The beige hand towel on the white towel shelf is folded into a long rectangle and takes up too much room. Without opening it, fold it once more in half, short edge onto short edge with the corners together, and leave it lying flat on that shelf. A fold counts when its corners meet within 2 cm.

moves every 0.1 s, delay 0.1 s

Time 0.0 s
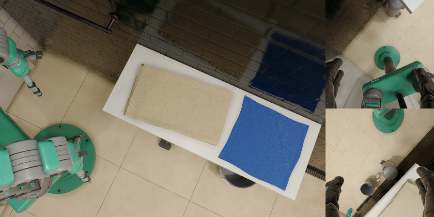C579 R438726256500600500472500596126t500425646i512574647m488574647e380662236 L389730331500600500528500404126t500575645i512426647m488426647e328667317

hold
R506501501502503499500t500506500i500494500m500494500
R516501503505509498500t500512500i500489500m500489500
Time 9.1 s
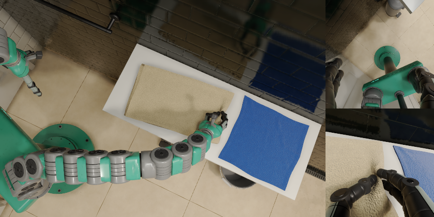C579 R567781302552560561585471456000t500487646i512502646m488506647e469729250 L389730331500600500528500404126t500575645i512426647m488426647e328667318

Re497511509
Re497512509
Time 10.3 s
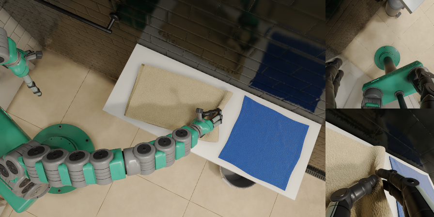C579 R561774304568549555571437469000t500488645i512503647m488506647e455725248 L389730331500600500528500404126t500575645i512426647m488426647e328667318

R487494504492499483500
R488496503492499483500
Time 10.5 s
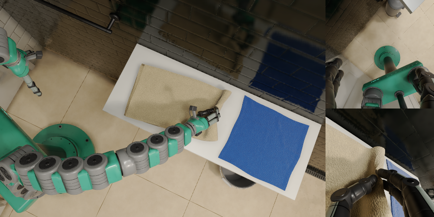C579 R558772305573543553562426474000t500488645i512503647m488506647e451724244 L389729331500600500528500404126t500575645i512426647m488426647e328667318

R487495503492499483500
R484497505492499483500
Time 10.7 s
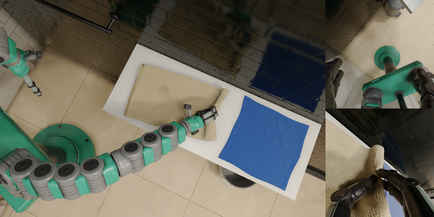C579 R555771306578537551553418479000t500488645i512503647m488506647e449724241 L389730331500600500528500404126t500575645i512426647m488426647e328667318

R481497506493500483500
R472494510494500485500e490500491
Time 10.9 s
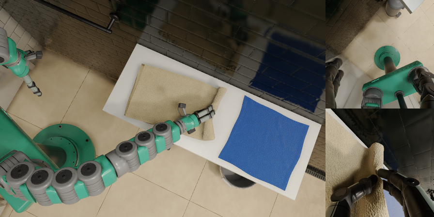C579 R552770307582530549542411485000t500488645i512503647m488506647e446727239 L389730331500600500528500404126t500575645i512426647m488426647e328667318

R460494514497499490500e486489494
R451497517499498495500e482486496
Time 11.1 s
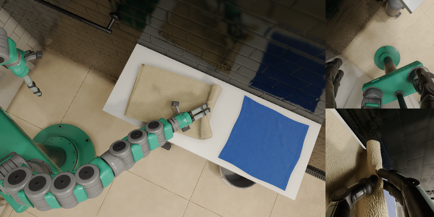C579 R547768308585523547531406489000t500489645i512504647m488506647e444727237 L389730331500600500528500404126t500575645i512426647m488426647e329667317

R449498517500498498500e480487497 L500500500
R448499517500497501500e478486499
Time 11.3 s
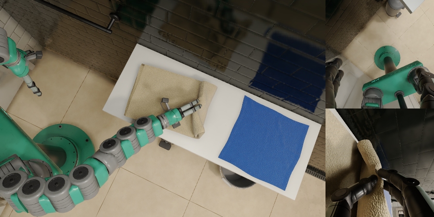C579 R537767312586519548527404490000t500489645i512504647m488506647e440724237 L389729331500600500528500404126t500575645i512426647m488426647e328667318

R447499517501497505500e476483501
R447499517503498508500e475480504
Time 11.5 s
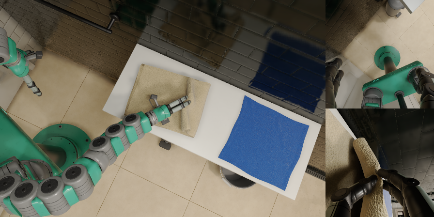C579 R526767316585519549527404490000t500489645i512504647m488506647e436721237 L389729331500600500528500404126t500575645i512426647m488426647e329667318

R448500518504498510500
R447499518504498511500 L500500500
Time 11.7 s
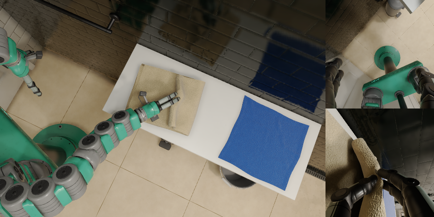C579 R514766319584522550532406489000t500489645i512504647m488506647e430717237 L389729331500600500528500404126t500575645i512426647m488426647e329667318

R448498518503499511500
R447499518503499511500
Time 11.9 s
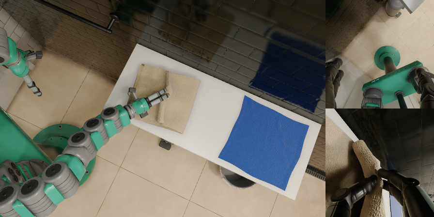C579 R503766323581526552538409486000t500489645i512503647m488506647e425713239 L389729331500600500528500404126t500575645i512426647m488426647e329667318

R450498517503500510500
R455499516503500510500e475484511
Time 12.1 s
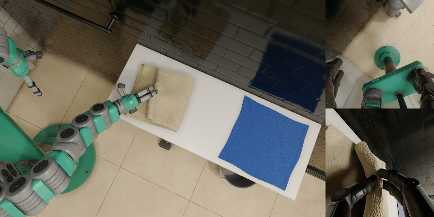C579 R492766327579531553545412485000t500489645i512503647m488506647e418708242 L389729331500600500528500404126t500575645i512426647m488426647e329667318

R461500515502500508500
R469504513502500507500
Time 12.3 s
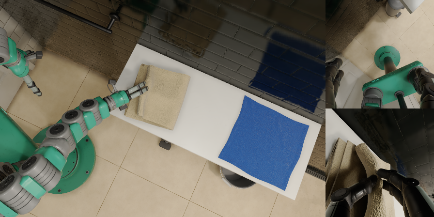C579 R482766330577535553550415483000t500489645i512503647m488506647e412704245 L389729331500600500528500404126t500575645i512426647m488426647e329667318

R477510510502500507500
R485514506502499506500
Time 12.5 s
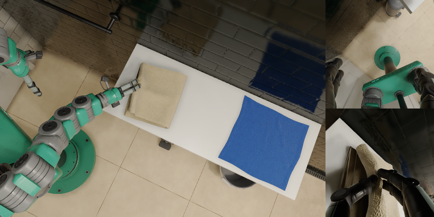C579 R475766333576538553554418482000t500489645i512503647m488506647e409703247 L389729331500600500528500404126t500575645i512426647m488426647e329667317

R491515504501499504500
R496513502
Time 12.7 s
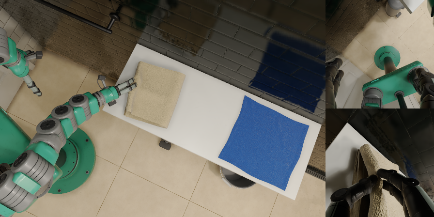C579 R472769335574540554558421481000t500488645i512503647m488507647e409704247 L389729331500600500528500404126t500575645i512426647m488426647e328667318

R499507501
hold
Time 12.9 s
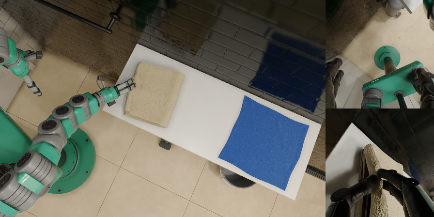C579 R471772335573541555559421481000t500488645i512503647m488507647e410705247 L389729331500600500528500404126t500575645i512426647m488426647e328667318

hold
hold
